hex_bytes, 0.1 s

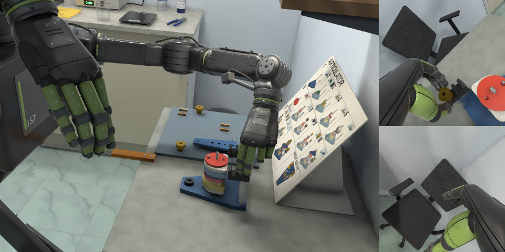R -128 266 456, 0 100 0, 73 0 -68, 96, tips 15 -12 123, 21 106 124, 4 106 125, -13 107 122, -28 104 102. L 168 521 750, 1 100 -3, 33 2 95, 27, tips 16 -25 124, 24 -68 125, 6 -67 125, -10 -43 56, -22 -42 50. Base. Camera 645, 3 49 87, 100 -7 0

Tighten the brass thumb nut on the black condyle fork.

8008008008008008000008008008008008008008008008008008008008008008007FF80580D7DD807643B408008008008008008008007EC800800800800800800800800800800
